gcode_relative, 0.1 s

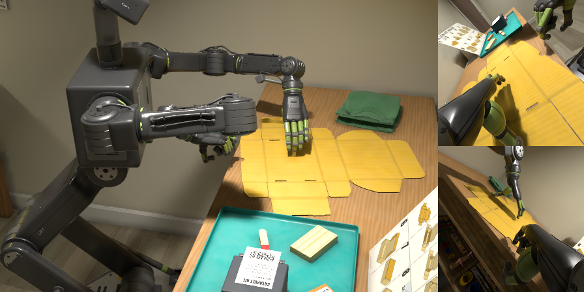R 311 48 857, 30 7 -95, 93 19 31, 25, tips 16 19 106, 16 74 108, 6 44 74, -10 40 66, -21 39 60. L 514 164 858, 0 0 -100, -3 100 0, 96, tips 15 36 106, 21 -130 107, 4 -130 108, -12 -130 104, -31 -125 84. Base. Camera 368 -1376 1732, -4 86 -50, 100 4 -2

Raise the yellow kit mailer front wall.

T1 G91 G1 X0.0 Y0.0 Z0.0 A0.0 B0.0 C0.0 S24.2
T2 G91 G1 X-0.6 Y-0.5 Z-4.9
